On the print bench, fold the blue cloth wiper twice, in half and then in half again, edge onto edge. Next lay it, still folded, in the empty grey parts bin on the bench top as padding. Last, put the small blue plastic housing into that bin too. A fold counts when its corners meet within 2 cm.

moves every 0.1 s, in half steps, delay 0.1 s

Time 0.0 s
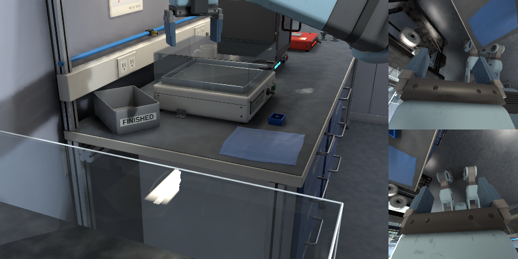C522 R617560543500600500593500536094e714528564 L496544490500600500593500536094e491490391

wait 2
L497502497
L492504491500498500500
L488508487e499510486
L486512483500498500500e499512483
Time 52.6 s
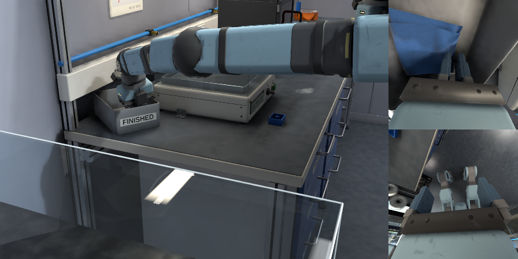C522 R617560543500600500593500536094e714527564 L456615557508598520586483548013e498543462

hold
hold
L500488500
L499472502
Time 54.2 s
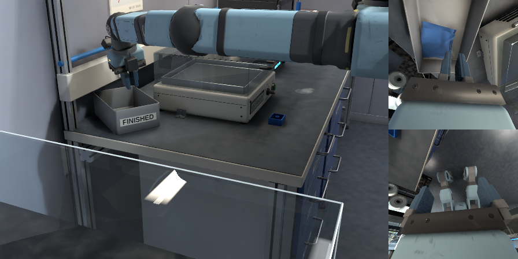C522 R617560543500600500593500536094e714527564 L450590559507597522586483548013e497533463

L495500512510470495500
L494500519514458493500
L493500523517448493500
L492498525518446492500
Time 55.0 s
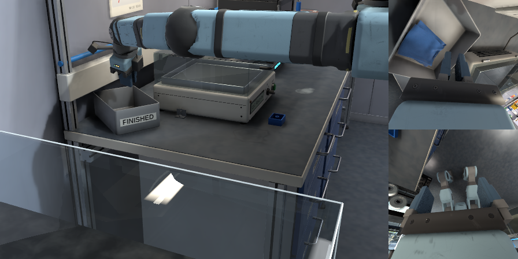C522 R617560543500600500593500536094e714527564 L447590566497591541544465583013e495533459

L491542529514458493500
L495566530508476497500
L499578526503492500500
L500570516
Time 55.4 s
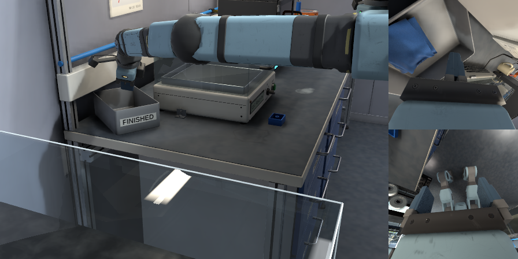C522 R617559543500600500593500536094e714527564 L445596572486587548512453588000e498538464

L500552506
L502542501
L501536498
L504524495
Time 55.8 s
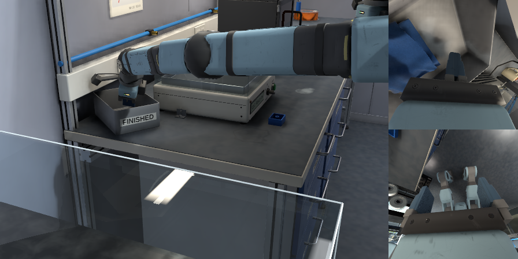C522 R617560543500600500593500536094e714527564 L445611575485586548510453588000e504547471

L505512488
L505504485e480484477
L507500485e478482476
L508500488
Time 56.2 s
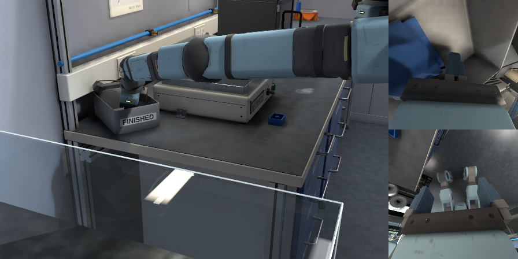C522 R617560543500600500593500535094e714527564 L446615574485586548510453588000e502547468

L505498491
L501490496
L500478500
L500468503
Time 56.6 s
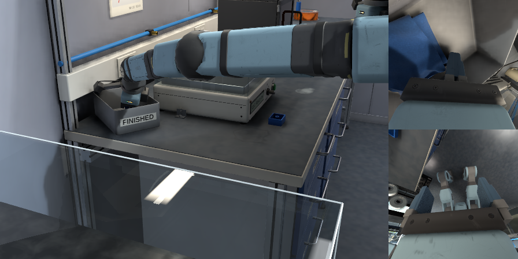C522 R617560543500600500593500536094e714527564 L447614571485586548510453588000e499545464

L497460500497502500500
L495444496490504499500
L495430490483508501500
L493420486477510502500
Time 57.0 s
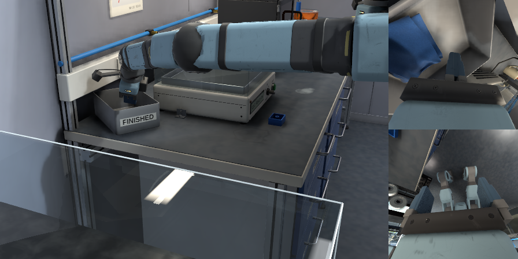C522 R617560543500600500593500536094e714527564 L447605571486588545512456589000e498540464

L493426483476510500500
L495446488483508501500
L495468493489506501500e509476511
L497484497
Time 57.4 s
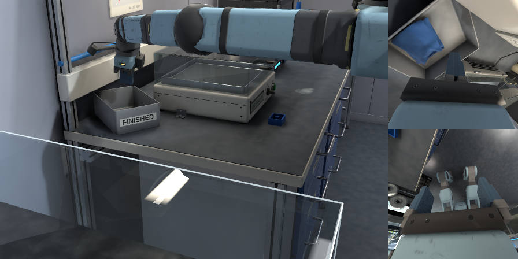C522 R617560543500600500593500536094e714527564 L446590568488594533519470594000e499532466

hold
hold
hold
L512498489496502502513
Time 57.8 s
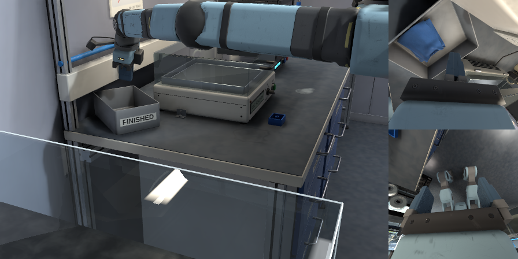C522 R617560543500600500593500535094e714527564 L445588568488595530520472594000e500530467

L529494475493504502516
L551488457490508502500
L568486440486512501513
L580486432483512501500e466460423
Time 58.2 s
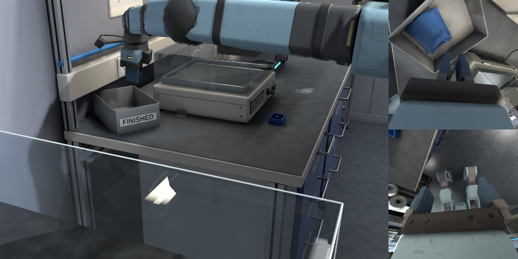C522 R617560543500600500593500535094e714527564 L454586561488596525525479594026e494526458

L583486431483512501511e474462432
L586488434485512503500e478472439
L588490438486510501509e483480446
L591494441489508501500e488480455
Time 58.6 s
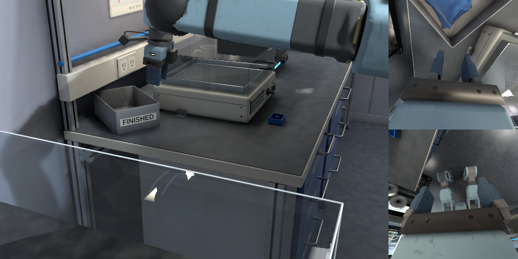C522 R617560543500600500593500536094e714527564 L470583547487598516533489594038e488518442

L592498445490506502508
L596500450492506501500
L599502453494504498508
L597506455496502499500
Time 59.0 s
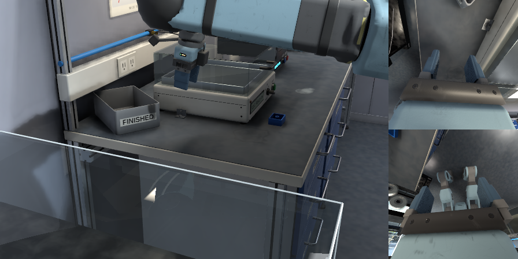C522 R617560543500600500593500536094e714528564 L493582534486599510538496592063e486515433

L598506457497502500506e498492487
L599506461497502500500e502490501
L603506470497502500505e506494518
L604510489497502500500e512496542
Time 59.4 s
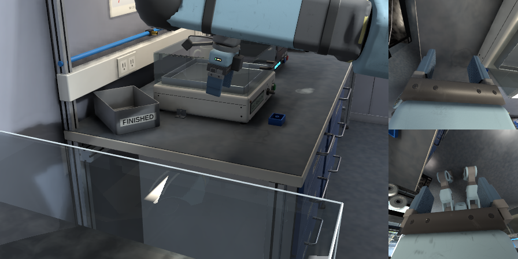C522 R617559543500600500593500535094e714527564 L516583525486599508540498592075e485514431

L604512508496502499500e519492564
L599514530e527492582
L592514550e535494591
L585514563
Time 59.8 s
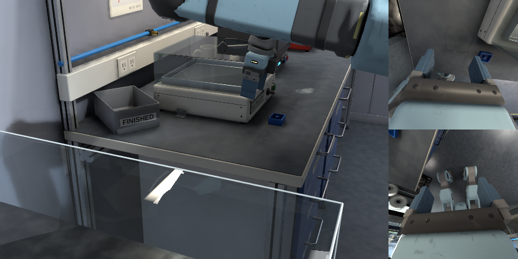C522 R617560543500600500593500536094e714527564 L538586528486599506541500591074e489512443

L579516571500502500503
L575520572
L572528570e556512588
L553548559e549520572
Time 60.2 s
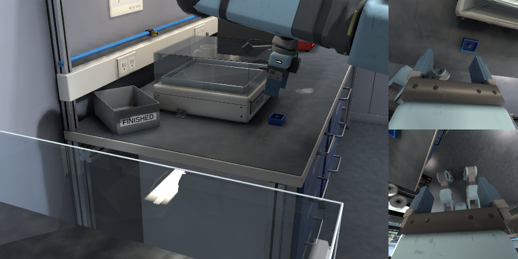C522 R617560543500600500593500535094e714528564 L556590544485599506541501591077e500514465

L533568544e538536554
L513564525e522538532
L499544510e508524512
L496522502
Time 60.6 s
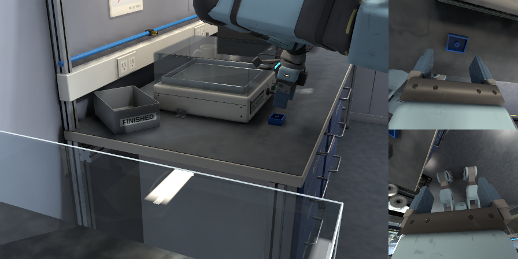C522 R617560543500600500593500535094e714527564 L562603552486599506541501591077e508520478

hold
hold
hold
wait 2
L503512505500502500500
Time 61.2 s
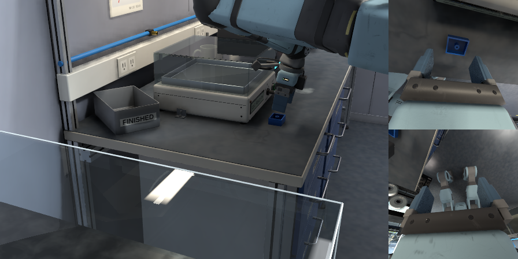C522 R617560543500600500593500535094e714527564 L562605552486599506541500591077e509522478

L505526512
L502536513500502500500
L499538507
L496536502
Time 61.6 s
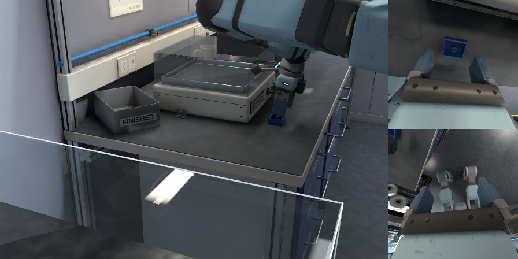C522 R617560543500600500593500536094e714527564 L562608554486599506542500591077e510525480

L496528502
L499516502
L500506500
hold
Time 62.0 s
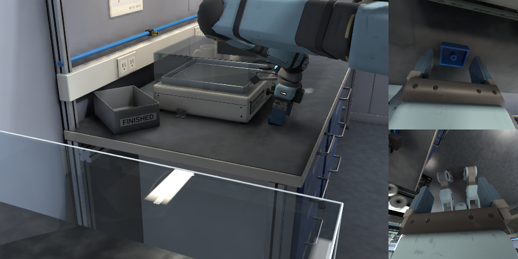C522 R617560543500600500593500536094e714527564 L562616555486599506543500590077e511529481

hold
L500498500500500500460
L500500500500500500460
L500500500500500500460
L500500500500500500460
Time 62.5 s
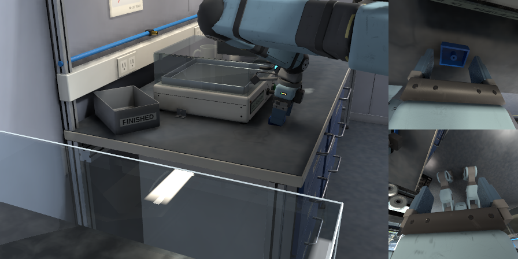C522 R617560543500600500593500536094e714527564 L562616555486599507543500590076e511529481

L499500502500500500460
L499500502500500500490e502494504
L500496500500500500490
L503484497500500500490
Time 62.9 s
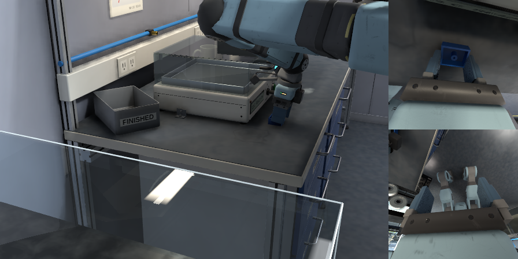C522 R617560543500600500593500536094e714527564 L562616555486599507543500590049e511528481

L505466497
L508438497
L512414492e494452489
L504404483500502500500e486442477
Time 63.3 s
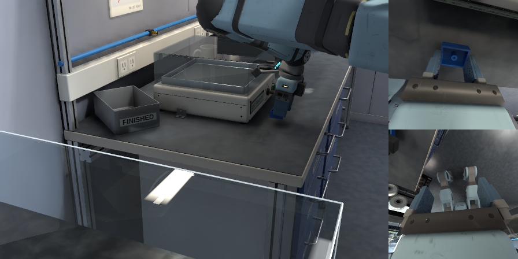C522 R617560543500600500593500536094e714527564 L563608554486599507543500590049e510524480

L488410468e475448462
L461436450500504500500
L443462435500508500500
L431480427498508499500
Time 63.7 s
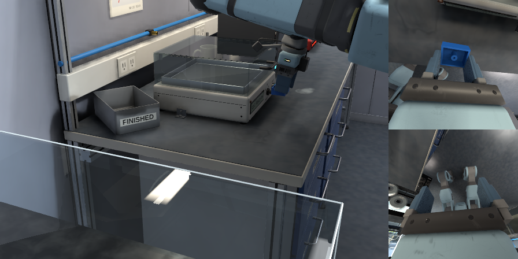C522 R617559543500600500593500536094e714527564 L560589547486599508545499589049e504513471

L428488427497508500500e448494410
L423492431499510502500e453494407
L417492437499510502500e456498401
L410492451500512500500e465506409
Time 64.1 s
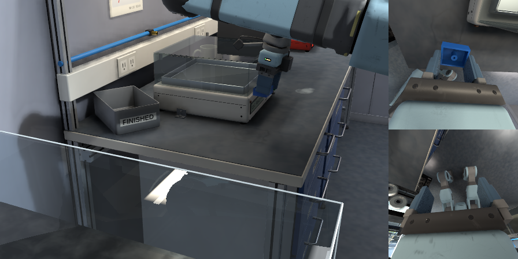C522 R617560543500600500593500536094e714527564 L544586531486599508551500586049e492512451

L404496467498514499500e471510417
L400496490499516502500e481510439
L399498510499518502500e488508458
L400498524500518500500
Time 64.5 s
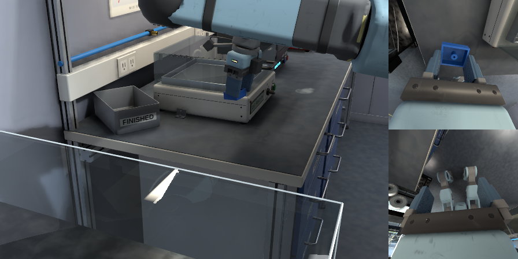C522 R617560543500600500593500535094e714527564 L523584524488599510560500580049e486514433

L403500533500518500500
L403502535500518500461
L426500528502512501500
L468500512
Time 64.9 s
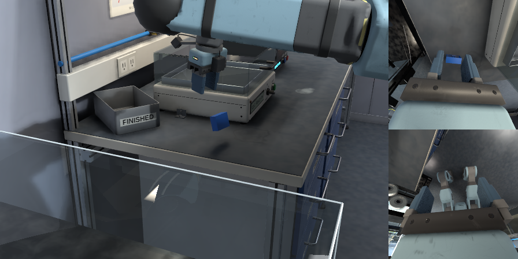C522 R617560543500600500593500536094e714528564 L503584529490599510570500572039e485516430

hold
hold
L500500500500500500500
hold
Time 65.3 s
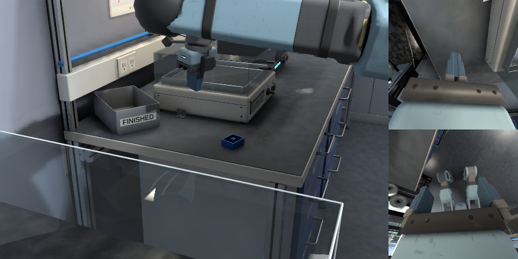C522 R617559543500600500593500536094e714528564 L496584532489599511572500569000e485517430

L501502498500500500513
L509502492
L522504484500498500527
L540508471500496500500
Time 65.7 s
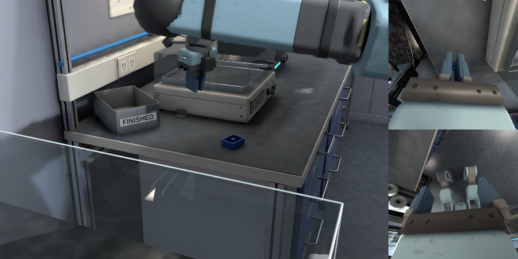C522 R617560543500600500593500535094e714528564 L497584531489599511572500569013e485517430

L558514457500496500522
L567516450500496500500
L571518448500496500523e497502482
L570524449500496500500e499500489
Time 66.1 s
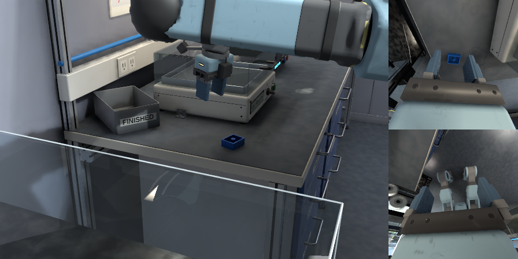C522 R617560543500600500593500535094e714528564 L509587523489599511570500571049e483518425

L565534453500496500510
L548552465498496499500
L527566481
L511556494
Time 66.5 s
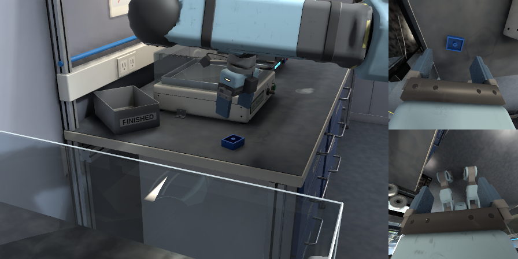C522 R617559543500600500593500535094e714528564 L523595513488599511568500573080e483520423

L503534500
L500514500
L500504500
hold
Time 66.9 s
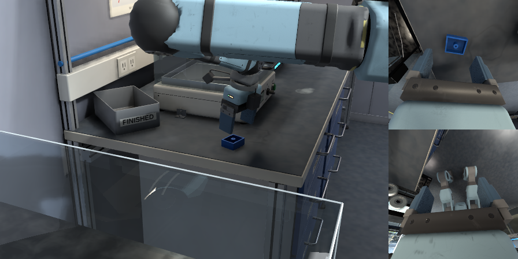C522 R617560543500600500593500536094e714528564 L524604512489599510568500573080e483523425

hold
L502516504500500500496
L503532508500500500494e504506522
L502542510e505508525
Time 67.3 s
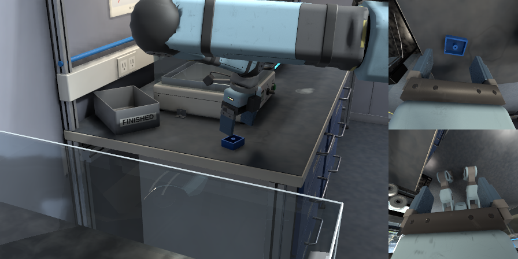C522 R617559543500600500593500535094e714528564 L524605512489599510568500573079e483524426

L498546509e504514522
L496542505e503514515
L497532503e502508513
L499516502e502508507
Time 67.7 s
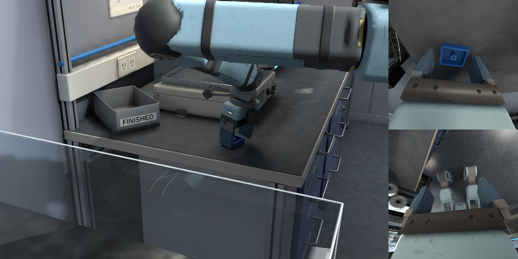C522 R617560543500600500593500536094e714528564 L524615514489599510568500573074e484526431

Le500504500
hold
L500500500
L500502500500500500460
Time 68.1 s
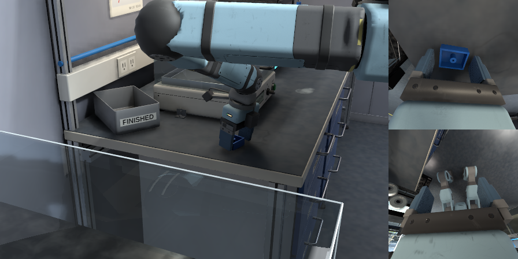C522 R617559543500600500593500536094e714527564 L524617514489599510568500573074e484527432

L500500500500500500460
L500500500500500500460
L500500500500500500460
L500496500500500500490
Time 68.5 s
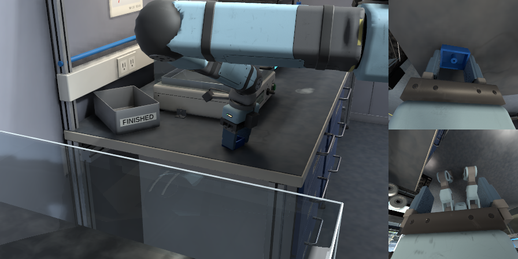C522 R617560543500600500593500536094e714528564 L524617514489599510568500573049e484527432

L497484500500500500490
L495466503500500500490
L486442507500502500500
L477426512
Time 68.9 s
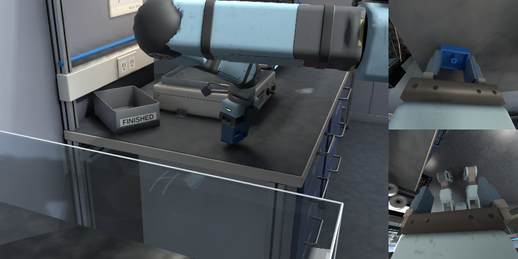C522 R617560543500600500593500536094e714528564 L523611515489599510568500573049e484526430

L458428522500506500500e499472483
L439440531500510500500
L422456541500512500500
L412468543499512502500
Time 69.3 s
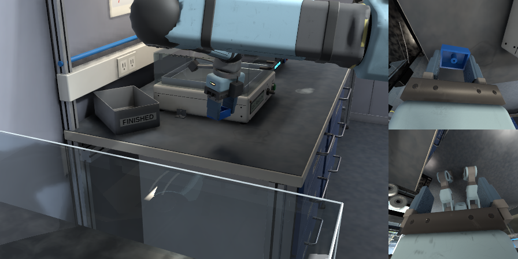C522 R617560543500600500593500535094e714527564 L512596520490599511572500569049e483520426

L408474545500512503500
L410474546502514501500e504492517
L410478546502514501500e506490526
L409482548502512501500
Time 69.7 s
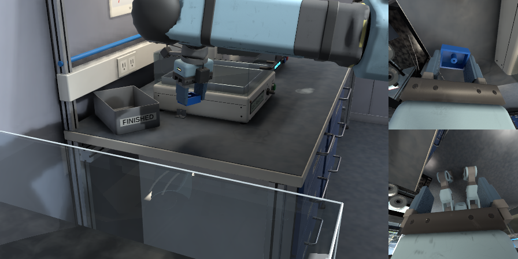C522 R617560543500600500593500536094e714528564 L494591529491599512578500562049e484519428

L407488549500512500500
L407496549500510500500
L407504549500508503500
L407506549500508503500
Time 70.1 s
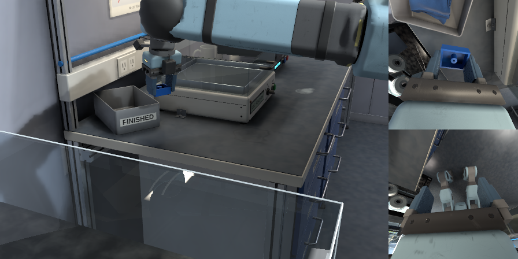C522 R617560543500600500593500536094e714528564 L471588541492599513584500554049e486520437

L410508549502508501500e525516572
L418510546502506501500
L439506534500504503500
L460506521500504503500
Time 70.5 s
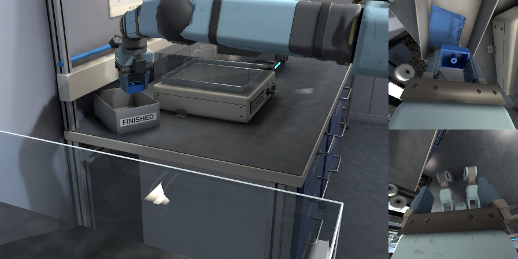C522 R617560543500600500593500536094e714527564 L452590552493599513587499549049e491525452

L481502510
hold
hold
L499518502
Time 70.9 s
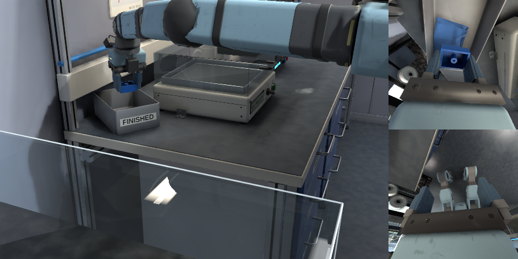C522 R617560543500600500593500536094e714527564 L448590554492599514588500548049e494527458

L496538505
L495564506
L495578506
L496570505
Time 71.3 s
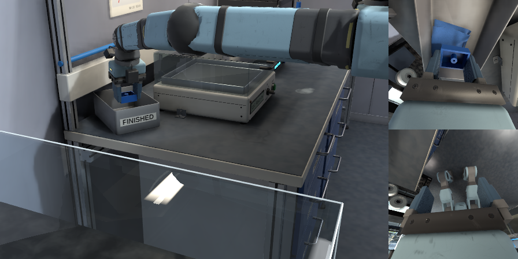C522 R617560543500600500593500536094e714527564 L447601554493599514588500548049e496532461

L497554503
L499538502
L500528500
L498516499
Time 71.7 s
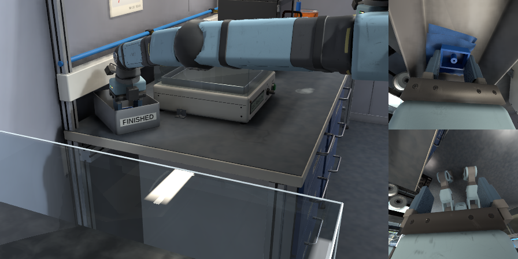C522 R617560543500600500593500536094e714527564 L447612555492599514588500548049e499540465

hold
hold
hold
hold
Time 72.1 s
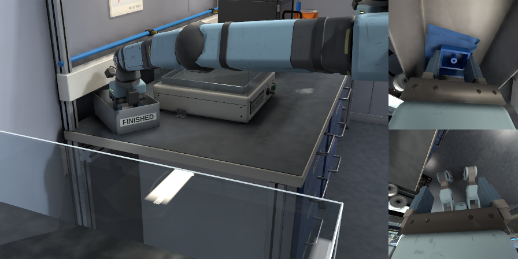C522 R617560543500600500593500536094e714527564 L447614555492599514588500548049e499542465

L500500500500500500512
hold
hold
hold
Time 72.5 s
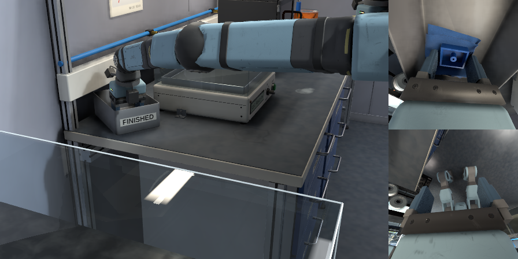C522 R617560543500600500593500536094e714527564 L447613555492599514588500548061e499541465

L500498500
L501486498e494484495
L503470497e489472488
L504450493e483464477
L505432491e479456472
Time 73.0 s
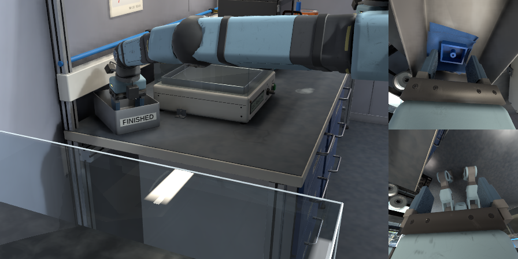C522 R617560543500600500593500536094e714528564 L447610555492599514588500548061e498538464

L509418487
L510408482
L510408479
L511416481e485452466
